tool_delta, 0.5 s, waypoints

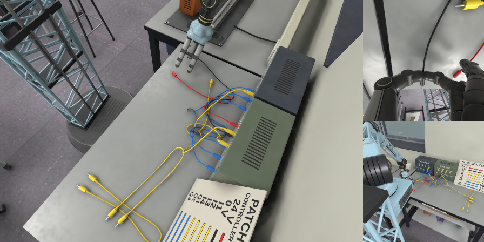R 70 673 717, -21 98 -5, -42 -14 -90, 0, tips 0 -11 159, 30 95 175, 0 8 162, -30 105 172. Camera 712, 2 89 46, 100 -3 0

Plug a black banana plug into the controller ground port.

R535513458492507439500t500514490i500499500m500479485r500502498
